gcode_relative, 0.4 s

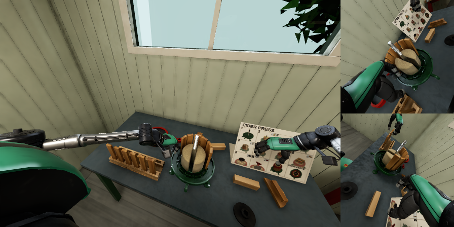R 563 -265 271, 0 0 -100, 13 99 0, 65, tips 15 6 124, 21 87 126, 4 87 126, -13 87 122, -27 89 109. L 407 175 269, 0 0 -100, -90 43 0, 36, tips 15 -21 125, 24 -72 125, 6 -72 125, -10 -40 66, -21 -39 60. Base. Camera 82 35 770, 75 32 -58, 39 -92 0

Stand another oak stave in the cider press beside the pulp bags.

T1 G91 G1 X0.0 Y0.0 Z0.0 A0.0 B0.0 C0.0 S64.8
T2 G91 G1 X-11.7 Y59.1 Z-12.4 A-0.1 B-0.1 C14.6 S36.2
